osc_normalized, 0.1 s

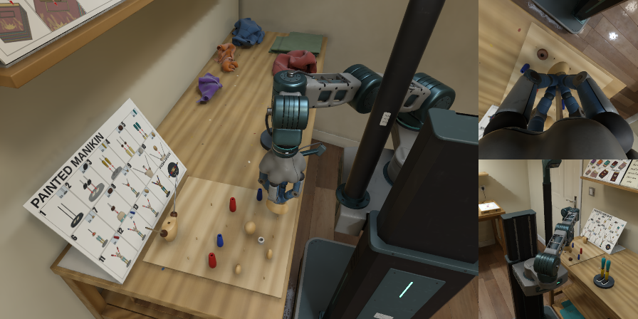R -135 354 136, 0 0 -100, -98 20 0, 0, tips 0 -11 156, 9 0 157, 0 9 158, -10 0 157. Base. Camera -670 307 758, 70 20 -68, 28 -96 0

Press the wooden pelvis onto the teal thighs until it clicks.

[0.007, -0.001, 0.110, 0.000, 0.000, 0.000, 1.00, 0.000, 0.000, 0.000, 0.000, 0.000, 0.000, 0.000, 0.000, 0.000, 0.000, 0.006, 0.000, 0.000, 0.000, 0.000]
